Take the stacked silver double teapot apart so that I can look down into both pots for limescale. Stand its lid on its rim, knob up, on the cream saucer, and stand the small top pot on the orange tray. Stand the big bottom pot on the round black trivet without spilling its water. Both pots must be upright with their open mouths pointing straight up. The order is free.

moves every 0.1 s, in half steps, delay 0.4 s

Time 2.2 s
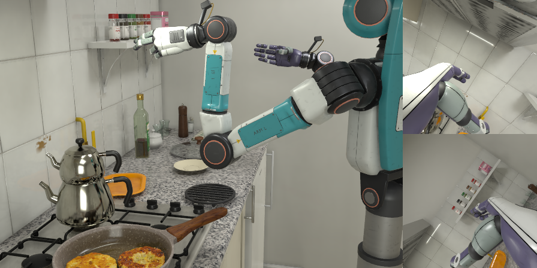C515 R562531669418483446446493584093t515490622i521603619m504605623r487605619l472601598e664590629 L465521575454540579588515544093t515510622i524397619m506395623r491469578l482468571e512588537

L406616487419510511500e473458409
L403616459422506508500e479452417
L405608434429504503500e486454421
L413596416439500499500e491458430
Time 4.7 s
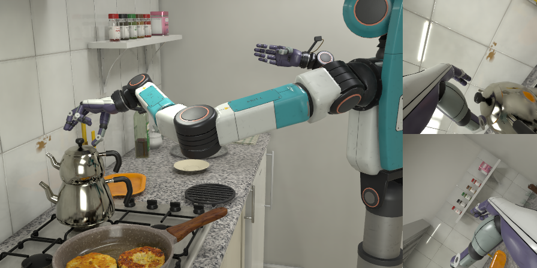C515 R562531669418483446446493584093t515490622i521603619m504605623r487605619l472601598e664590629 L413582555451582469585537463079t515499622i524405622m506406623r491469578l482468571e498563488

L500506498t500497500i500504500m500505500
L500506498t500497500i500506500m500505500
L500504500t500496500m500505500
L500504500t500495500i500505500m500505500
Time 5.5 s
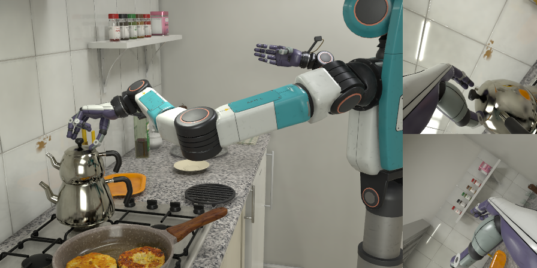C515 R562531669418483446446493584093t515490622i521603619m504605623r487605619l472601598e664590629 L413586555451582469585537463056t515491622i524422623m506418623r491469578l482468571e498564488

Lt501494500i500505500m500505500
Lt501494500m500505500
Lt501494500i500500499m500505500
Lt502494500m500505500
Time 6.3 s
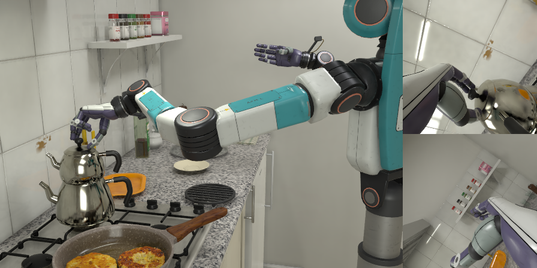C515 R562531669418483446446493584093t515490622i521603619m504605623r487605619l472601598e664590629 L413586554451582469585537463040t513485622i524430623m506430623r491469578l482468571e498564488

Lt502491499
Li500499500
Lt502493500
Lt501495500i500499500
hold
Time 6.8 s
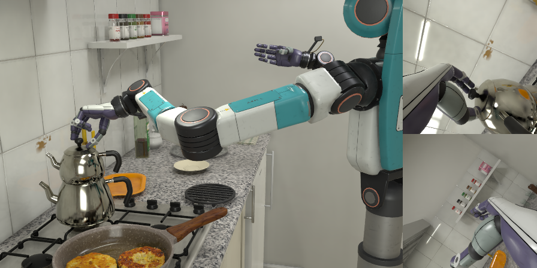C515 R562531669418483446446492584093t515490622i521603619m504605623r487605619l472601598e664590629 L413586554451582469585537463038t513481623i524426623m506430623r491469578l482468571e498564488

Lt501496500i500499500
Lt501496500i500499500
Lt501496500
Lt501496500i500499500
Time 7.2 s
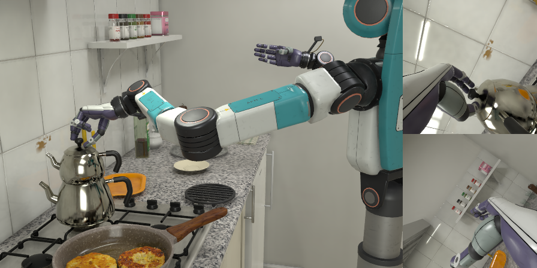C515 R562531669418483446446493584093t515490622i521603619m504605623r487605619l472601598e664590629 L413586554451582469585537463029t514472622i524425623m506430623r491469578l482468571e498564488

Lt500496500
hold
Lt500497500
Lt500497500
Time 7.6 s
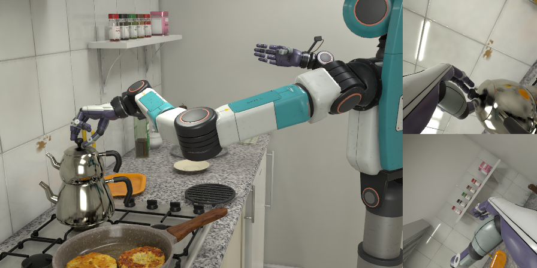C515 R562531669418483446446493584093t515490622i521603619m504605623r487605619l472601598e664590629 L413586555451582469585537463025t515467622i524424623m506430623r491469578l482468571e498564488

Lt500501499
Lt501494497i499504500m500504499r500500498l501500498
Lt502486493i499508499m500508497r500501496l502501496
L502498498t502481492i499510499m499510497r500501496
Lt502484493m499510496r500501496l502501496
Lt501486494m499511496r500501496l502501496
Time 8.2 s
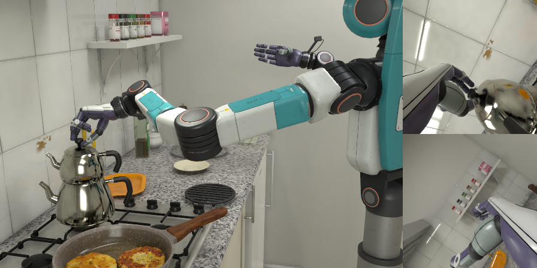C515 R562531669418483446446493584093t515490622i521603619m504605623r487605619l472601598e664590629 L413586555451582469585537463022t515464622i524424623m506430623r491469578l482468571e498564488

Li499508499r500501496l501501496
L500498500r500501496l501501496
L500492500r500501496l501500496
L500484500r500501496
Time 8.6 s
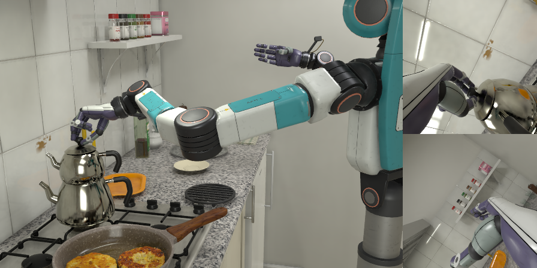C515 R562531669418483446446493584093t515490622i521603619m504605623r487605619l472601598e664590629 L413586554451582469585537463014t516459620i524428622m506432622r492470575l483469566e498564488

L502474500t500487494m501509497r500501496
L502466500r500501496l500500498
L500466500
L500472500r500500496l500499499
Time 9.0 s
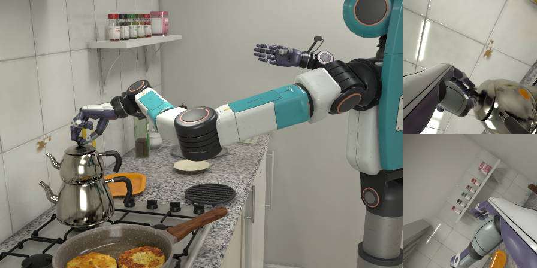C515 R562531669418483446446493584093t515490622i521603619m504605623r487605619l472601598e664590629 L413585554451582469585537463014t516459620i524428623m505433622r492471571l484470561e498564488

L502482498
hold
hold
L500500500
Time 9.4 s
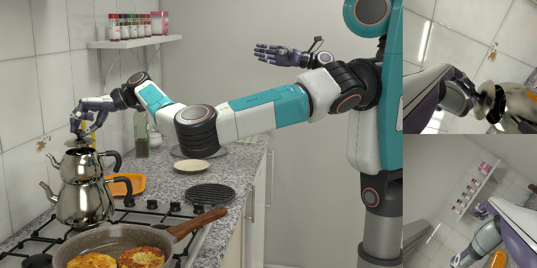C515 R562531669418483446446493584093t515490622i521603619m504605623r487605619l472601598e664590629 L413579554451582469585537463014t516459620i524428623m506432622r492472567l483470558e497563488

L501500504t500488495r500499497
L511498516500506500500
L522496533500512500500
L534496553502518500500
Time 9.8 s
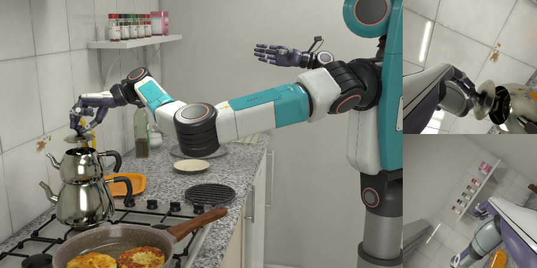C515 R562531669418483446446493584093t515490622i521603619m504605623r487605619l472601598e664590629 L413577554451582469585537463014t516459620i524428623m506432622r492472565l483469557e497562488

L541498570502522500500
L547500579500526500500
L552500584500528500500e499512527
L552500586502526500500e498512533
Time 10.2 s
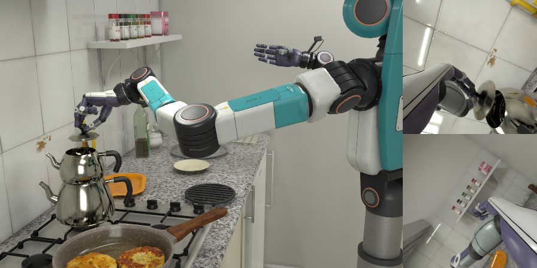C515 R562531669418483446446493584093t515490622i521603619m504605623r487605619l472601598e664590629 L416577560449582473583537458014t515460620i524429623m506432622r492471564l483469557e497563489

L553500588502526500500
L553500588500526500500
L552500586500526500500
L552502586502526500500
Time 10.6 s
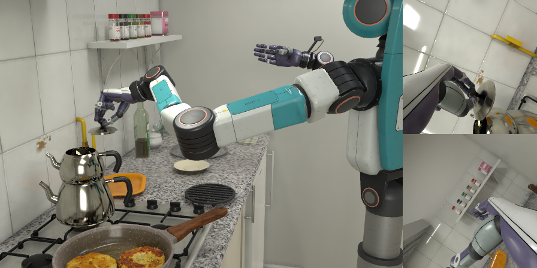C515 R562531669418483446446493584093t515490622i521603619m504605623r487605619l472601598e664590629 L425577575445582482574537444014t515460620i524429623m506433622r492471564l483469557e497566494

L552504586502526498500
L550504586500526500500
L550504586500526500500
L552504586502526500500
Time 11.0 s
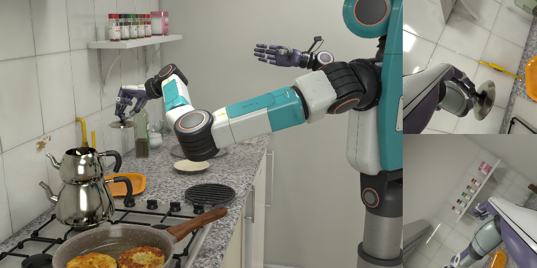C515 R562531669418483446446493584093t515490622i521603619m504605623r487605619l472601598e664590630 L438577598443582495560537430014t515460620i524429623m506433622r492471564l483469557e497570504

L552504586502526500500
L552506586502526500500e511502551
L550506586502526500500
L550508586500528500500
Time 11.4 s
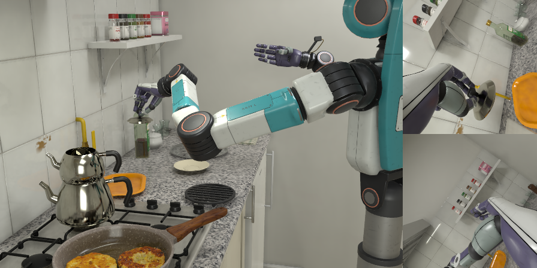C515 R562531669418483446446493584093t515490622i521603619m504605623r487605619l472601598e664590630 L449579618444582506546537419014t515460620i524429623m506433622r492471564l483469557e499573516

L552510586500528500500t500489496
L550510584502528500500
L550512584502528498500
L550512584502528498500
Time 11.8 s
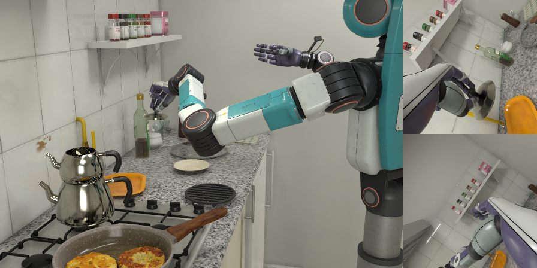C515 R562531669418483446446493584093t515490622i521603619m504605623r487605619l472601598e664590629 L460580637446582517529537412014t515460620i524429623m506433622r492471564l483469557e502574528

L550516584502530500500
L550520584500532500500
L547522581500532500500
L541526570502532500500
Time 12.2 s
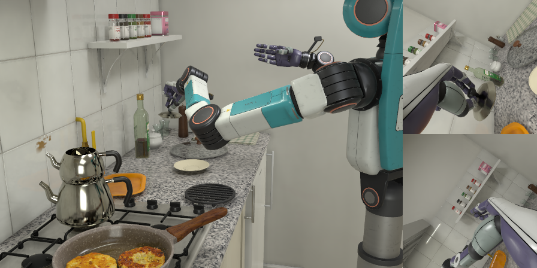C515 R562531669418483446446493584093t515490622i521603619m504605623r487605619l472601598e664590629 L471583657452583528510537408015t515461621i524429623m506433622r492471564l483469557e506574541

L533528557502528500500
L522524541502522500500
L515518526502516500500
L508510511500508500500
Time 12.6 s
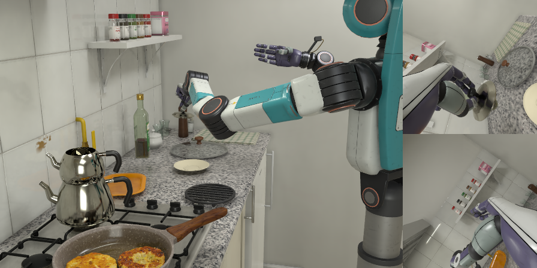C515 R562531669418483446446493584093t515490622i521603619m504605623r487605619l472601598e664590629 L482588676460583539488537408015t515461621i524430623m506433622r492471564l483469557e513570555

hold
hold
hold
R500500500
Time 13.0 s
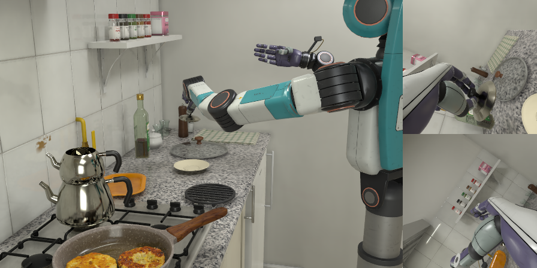C515 R562531669418483446446493584093t515490622i521603619m504605623r487605619l472601598e664590629 L487593684467583545474538411015t515461621i524430623m506433622r492471564l483469557e519567564

R500506500e502504502 L500506500e500506502
R500516498e507514503 L500516498e503522504
R500528500e507526505 L500528498500502498500e505538503
R500538500e507536505 L502540500e505548503
R500548500e507542503 L500550500500500500500e505556503
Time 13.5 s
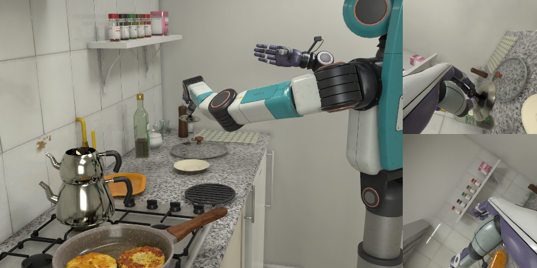C515 R562531669418483446446492584093t515490622i521603619m504605623r487605619l472601598e664590629 L487593685467583545474538411015t515461621i524430623m506433622r492471564l483469557e520567565

R502552500e506546499 L500552500e507558503
R502546500e504544501 L500546500e502552502
R500540498e503540504 L502540500e500548500
R500540498e503540504 L500540498e500548500
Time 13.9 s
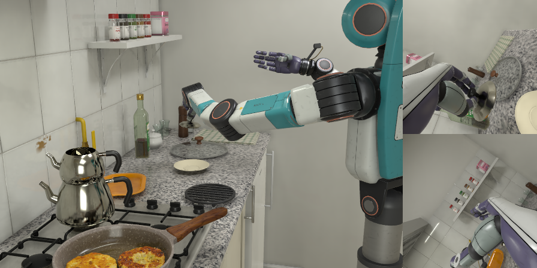C515 R561539669418483446446493584093t515490622i521603619m504605623r487605619l472601598e665595630 L487601685468583545474538411015t515461621i524430623m506433622r492471564l483469557e521575566

R502540498e505540503 L500542498e500548500
R502538500e503538504 L502538500e498546500
R500538500e503538504 L502536500e498546500
R500538500e503538504 L500538498e498546500
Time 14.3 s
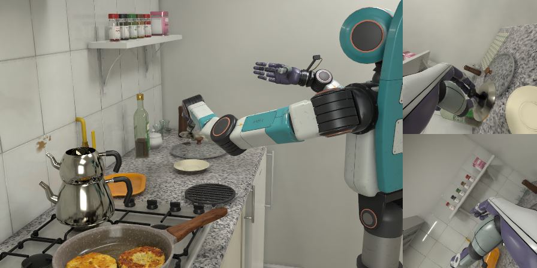C515 R561549669418483446446493584093t515490622i521603619m504605623r487605619l472601598e666605630 L487612685467583545474538411015t515461621i524430623m506433622r492471564l483469557e521586566

R500536498e503538504 L500536498e498544500
R502534500e503536506 L500532500e498542502
R502534500e503536506 L500534500e498544502
R500534498e503538506 L502536500e498546500
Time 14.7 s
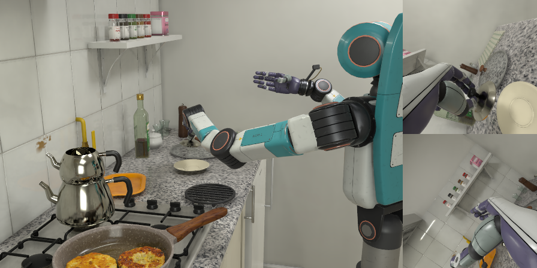C515 R561559669418483446446493584093t515490622i521603619m504605623r487605619l472601598e667614631 L487621685467583545474538411015t515461621i524430623m506433622r492471564l483469557e521597566

R500538498e503540506 L500536500e498548500
R502538498e503540506 L500536498e496550501
R502530498e503536508 L502530498e496548501
R502518498e504526509 L500516498e496538501
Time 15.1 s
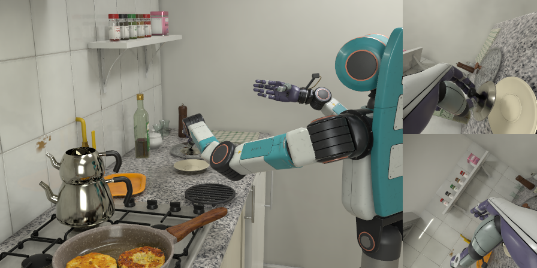C515 R562566669418483446446493584093t515490622i521603619m504605623r487605619l472601598e668622632 L487628685467583545474538411015t515461621i524430623m506433622r492471564l483469557e521607566

hold
hold
hold
hold
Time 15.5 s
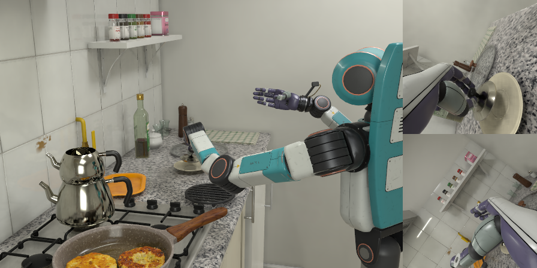C515 R562574669418483446446493584093t515490622i521603619m504605623r487605619l472601598e668631633 L487636684467583545474538411015t515461621i524430623m506433622r492471564l483469557e520618566

hold
L502500500
Le491494496
Le480482489
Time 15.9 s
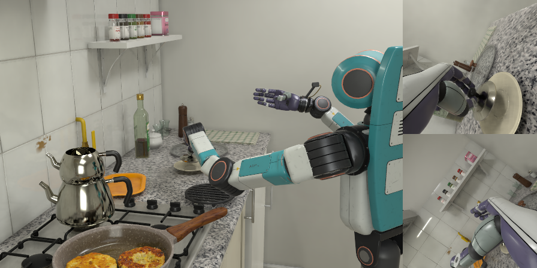C515 R562574669418483446446492584093t515490622i521603619m504605623r487605619l472601598e669632634 L487636684467583545474538411015t515461621i524430623m506433622r492471564l483469557e520620567

Le475474486
Le475472488
Le478472490
Lt501488495i498507498e480470491
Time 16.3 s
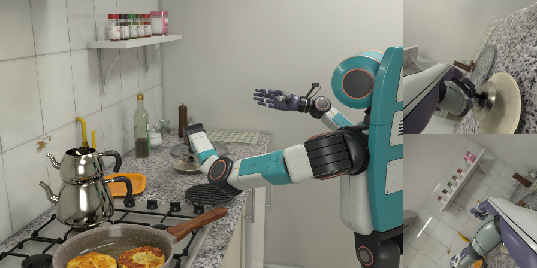C515 R562574669418483446446493584093t515490622i521603619m504605623r487605619l472601598e669632634 L487636685467583545474538411015t515461621i524430623m506433622r492471564l483469557e519619566

Le480468493
Le482468493
Le485468495
Le487466496
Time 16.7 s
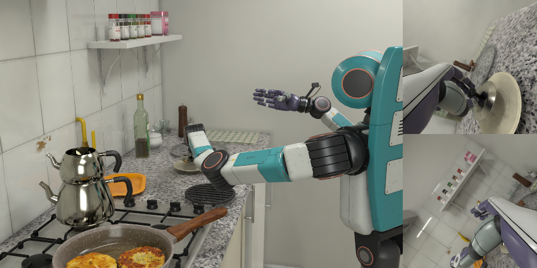C515 R562574669418483446446493584093t515490622i521603619m504605623r487605619l472601598e669632634 L487636685467583545474538411015t515461621i524430623m506433622r492471564l483469557e514613564

Le489466498
hold
hold
hold
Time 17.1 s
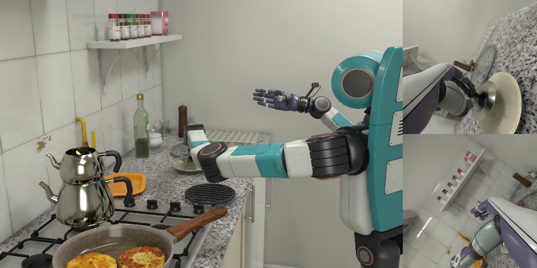C515 R562574669418483446446493584093t515490622i521603619m504605623r487605619l472601598e669632634 L487636685467583545474538411015t515461621i523430622m506433622r492471564l483469557e510606562

hold
L502512500499500494500
L502526502500500490500
L500530502500500490500
L498526500
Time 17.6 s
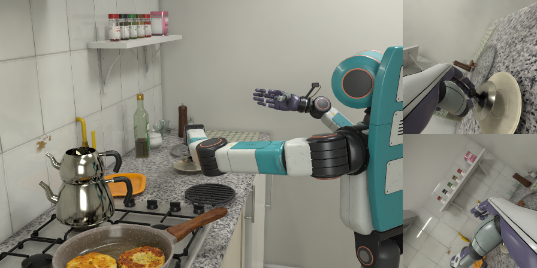C515 R562574669418483446446493584093t515490622i521603619m504605623r487605619l472601598e669632634 L487636684467583545474538411015t515461621i523430622m506434622r492471564l483469557e509602562

L500522498499500496500
L502516500
L500508500500500500500
hold
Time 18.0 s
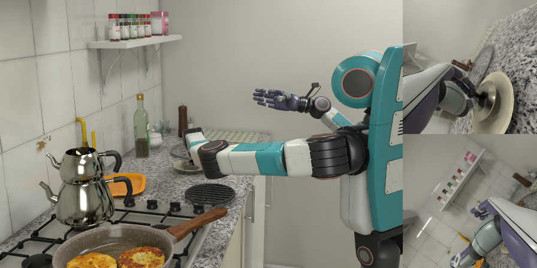C515 R562574669418483446446493584093t515490622i521603619m504605623r487605619l472601598e669632634 L487641685472585545476539411015t515461621i523430622m506434622r492471564l483469557e510605563

hold
hold
hold
Lt500494498i500503500m500504499r500500499l501500500
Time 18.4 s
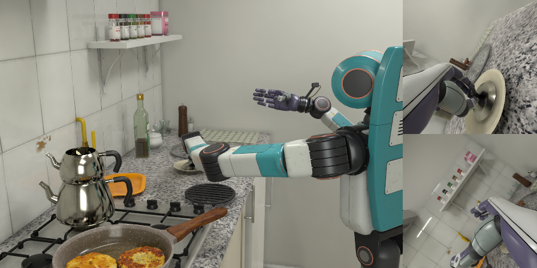C515 R562574669418483446446493584093t515490622i521603619m504605623r487605619l472601598e669632634 L487645685474585545477539411015t515461621i523430622m506434622r492471564l483469557e511607564

L502498498t499500500i500501500m500500501r500500501l500500501
Lt500501500i500499500m500499500r499500500l500500501
Lr500500499l500500501
Lt500501500i500499500m500499499r500500499l501500500
L500496500i500499500m500499500
L502482498t500506500i500495500m500495500r500500501l500500501e491484498
L503466495t500514500i500492500m500492500r499500503l500500502
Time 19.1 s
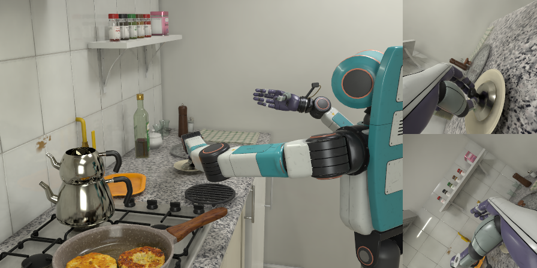C515 R562574669418483446446493584093t515490622i521603619m504605623r487605619l472601598e669632634 L487645685474585545477539411017t515463621i523429622m506433623r492471565l483469557e511607563

L502446487t500515500m500494500r499499509l499500508
L496434476496498501500t500510501i500496501l500501508
L485424460494496501500m500501501r500499506l500499509
L474424446490496502500i500501501r500498504
